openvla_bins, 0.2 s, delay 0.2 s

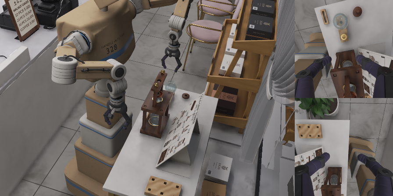R -138 122 1519, -5 75 66, -94 -26 21, 59, tips 0 -39 146, 0 37 147. L 139 -179 1999, -6 75 66, 89 34 -31, 53, tips 0 35 146, 0 -34 146. Base. Camera 1483, 5 -75 -66

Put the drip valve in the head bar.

128 128 128 128 128 128 120 128 128 128 128 128 128 126 156 154 129 126 125 107 128 128 128 128 128 128 128 128 128
